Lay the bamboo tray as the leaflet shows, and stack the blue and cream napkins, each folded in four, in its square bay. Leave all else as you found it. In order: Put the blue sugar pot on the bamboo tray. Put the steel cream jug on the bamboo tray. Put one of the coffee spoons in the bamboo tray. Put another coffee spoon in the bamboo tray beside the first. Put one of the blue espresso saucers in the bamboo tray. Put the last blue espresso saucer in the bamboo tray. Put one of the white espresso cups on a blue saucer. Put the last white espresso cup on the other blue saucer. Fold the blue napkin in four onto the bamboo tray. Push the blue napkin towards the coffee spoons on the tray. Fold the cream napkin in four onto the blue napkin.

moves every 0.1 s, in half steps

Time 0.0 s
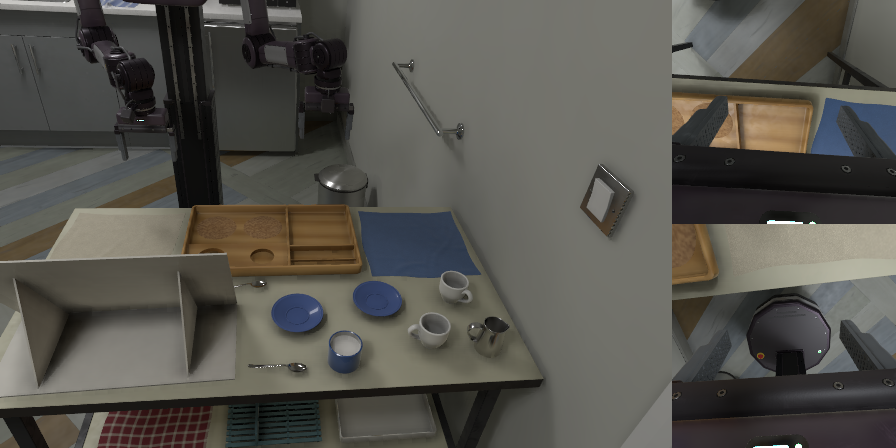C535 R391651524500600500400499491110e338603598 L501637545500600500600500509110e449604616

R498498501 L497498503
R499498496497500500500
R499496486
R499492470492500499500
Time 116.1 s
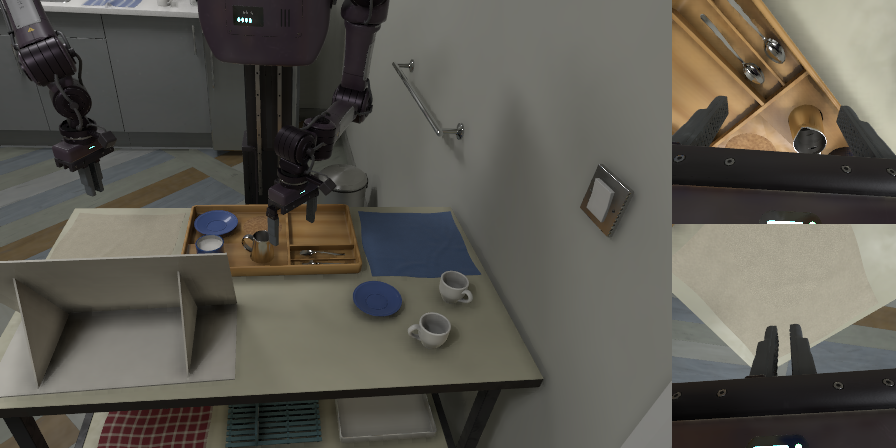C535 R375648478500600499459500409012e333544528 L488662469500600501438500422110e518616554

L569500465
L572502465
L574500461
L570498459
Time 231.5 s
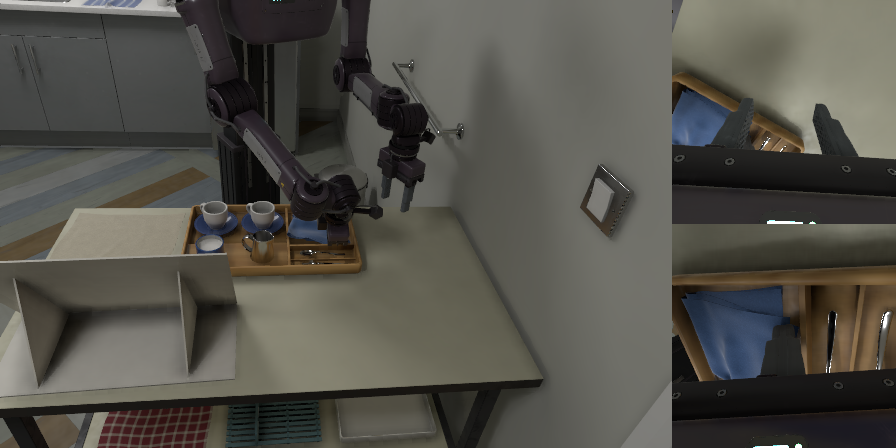C535 R510683491496591541511541409000e448601505 L546655496500600500560500420060e517606582

hold
hold
hold
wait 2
R498500501
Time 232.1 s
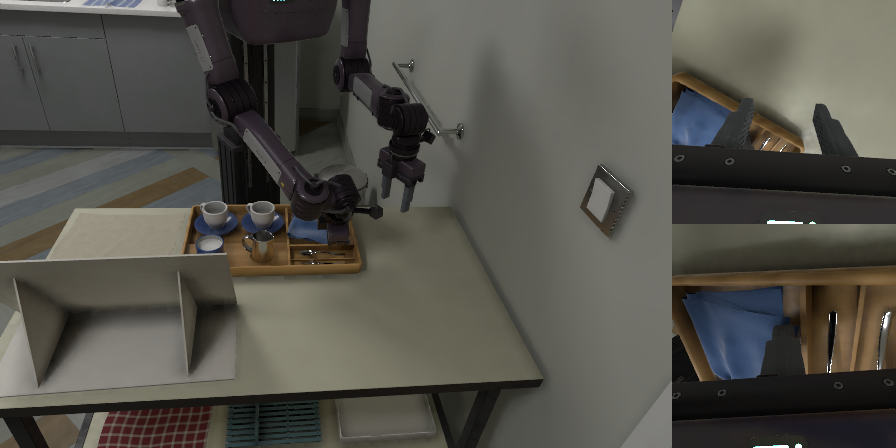C535 R510683491496591541511541409000e448601506 L546655496500600500560500420060e517606582

R500502503
R503502503
R504502505
R507502505
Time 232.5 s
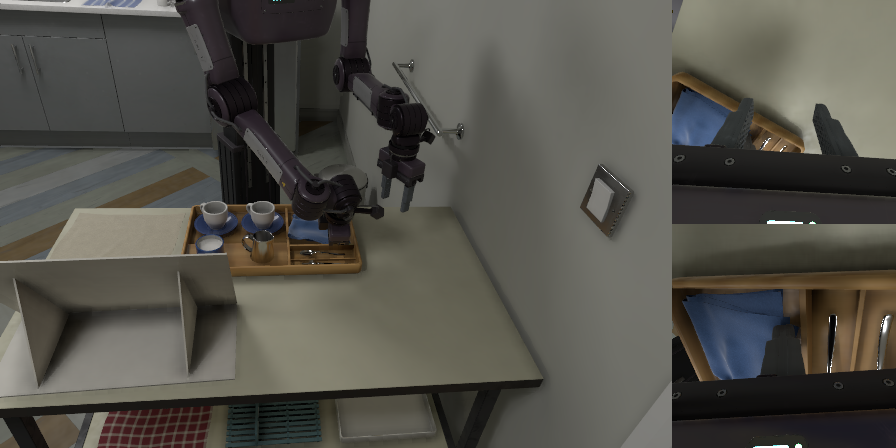C535 R511683491496591540511541409000e449601505 L546655496500600500560500420060e517606582

R508500504
R505500503
R505500503
R507500505
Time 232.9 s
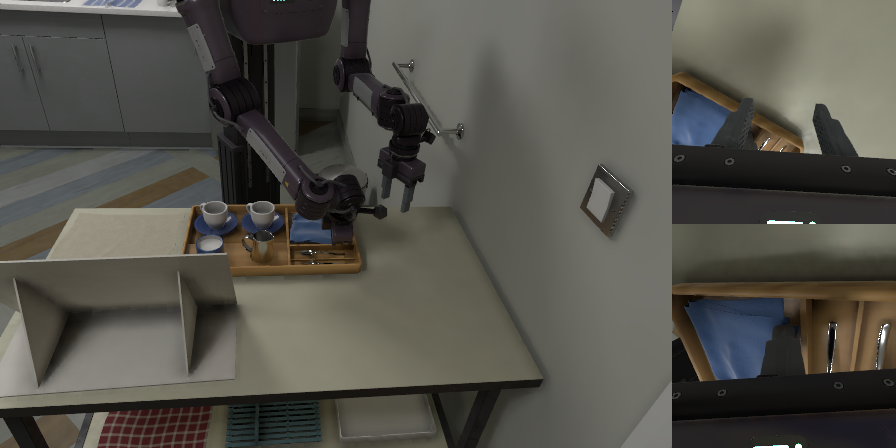C535 R513683492496591541511541409000e450600505 L546655496500600500560500420060e517606582

R507500505
R505500503
R507500502
R507500502
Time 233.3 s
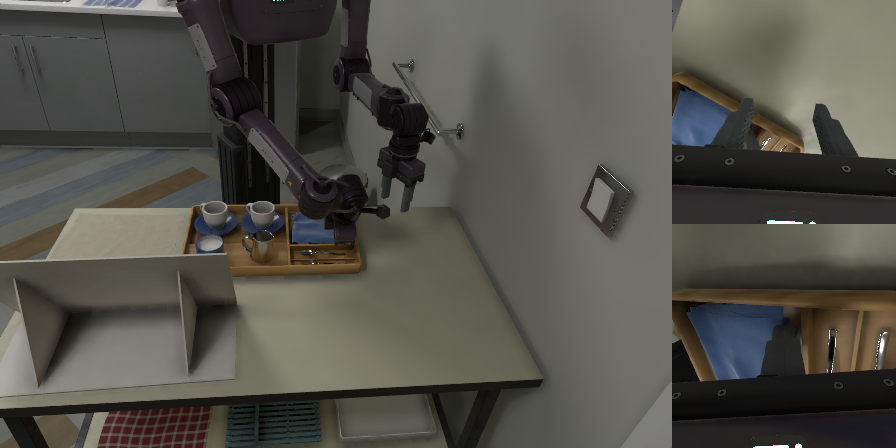C535 R514683492496591541511541409000e451600504 L546655496500600500560500420060e517606582

R505500503
hold
R501500504
hold
hold
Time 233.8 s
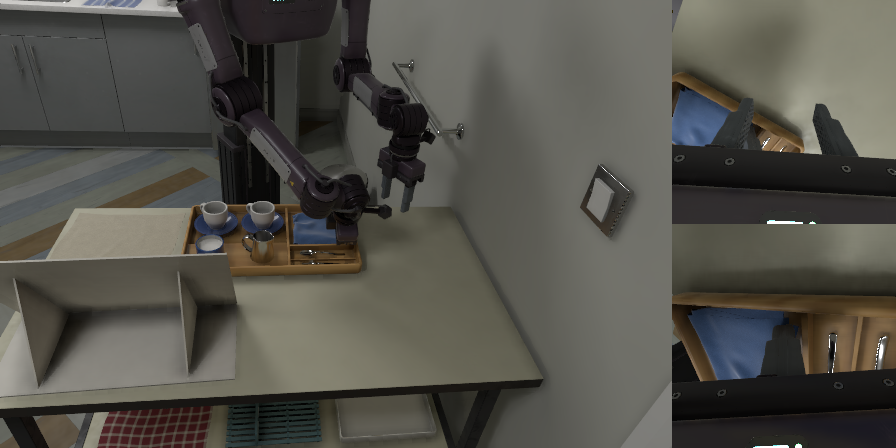C535 R515683492496591540511541409000e451600504 L546655496500600500560500420060e517606582

R498494501497500500500
R498488501492500499500
R497478500486498499500
R495472497482496497500
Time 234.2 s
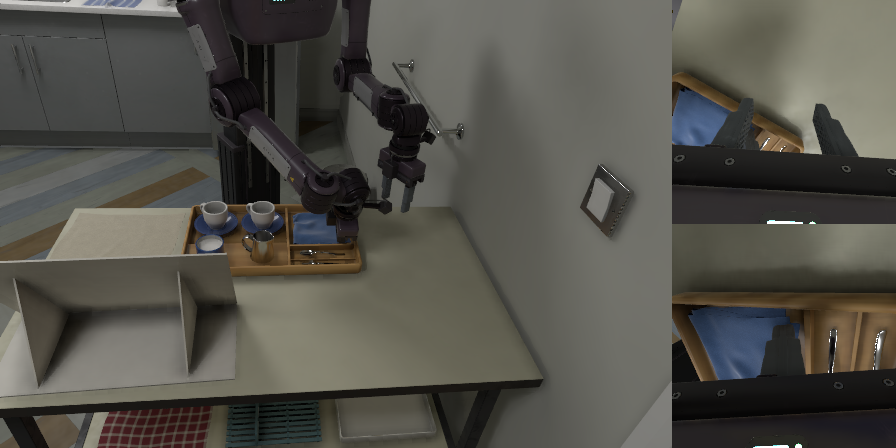C535 R515682492497593536511537408000e449601507 L546655496500600500560500420060e517606582

R494470492479494496500
R491472489476492496500
R490472488476492496500
R490470485479492496500
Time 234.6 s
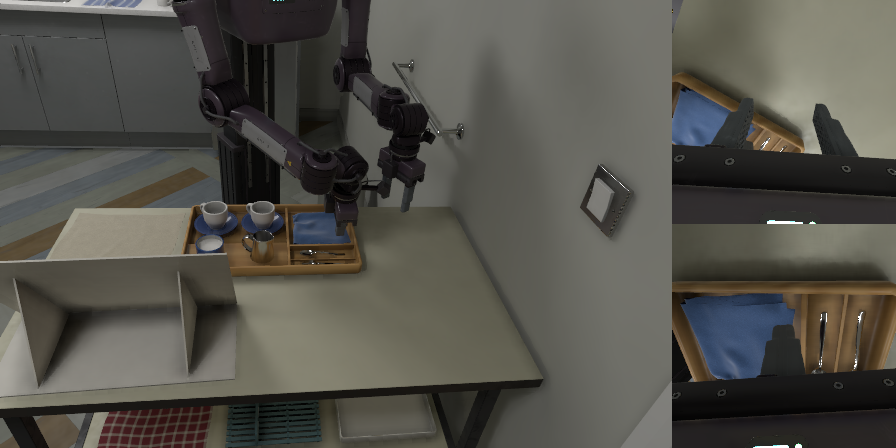C535 R514675489498598518517518403000e442604511 L546655496500600500560500420060e517606582

R489470480482488497500
R486470476485484497500
R482468465489480496500e493502513
R483470463493480498500e500502523
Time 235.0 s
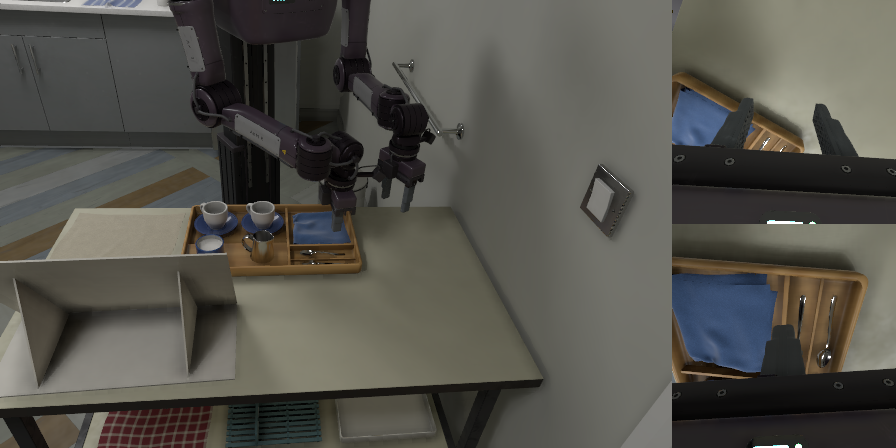C535 R511668483500600506529505404000e438605512 L546655496500600500560500420060e517606582

R488482479497488500500e499502521
R495494494e491502515
R498498501500498500500e486502511
Re485502510
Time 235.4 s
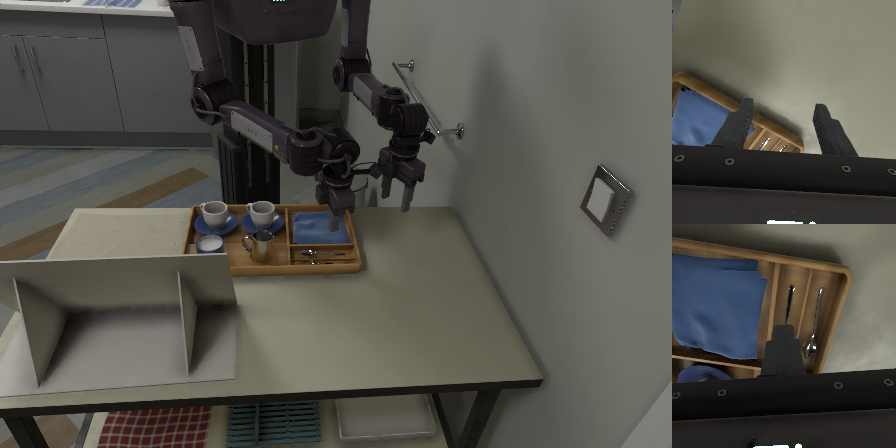C535 R509665480500600505535505406000e436605517 L546655496500600500560500420060e517606582

Re485502507
Re487502506
hold
Re488502504
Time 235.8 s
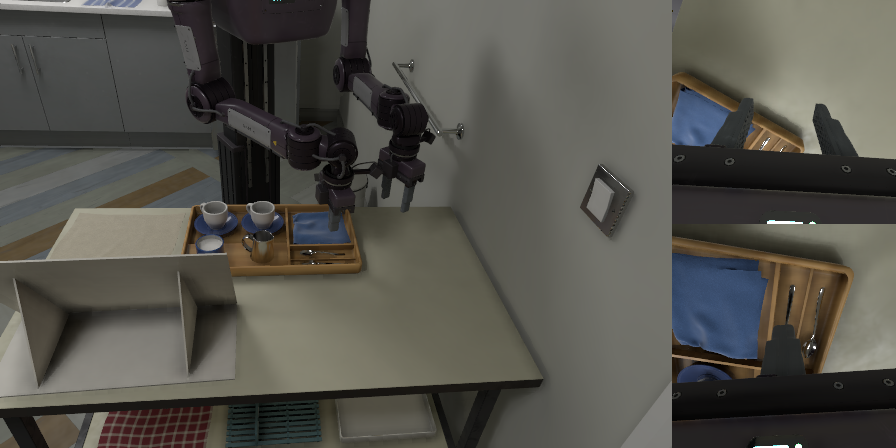C535 R509665480500600505535505406000e434606519 L546655496500600500560500420060e517606582

R498500501500500500540
R493492488497494500540
R486478467496484498540e496500495
R481470454496478498540
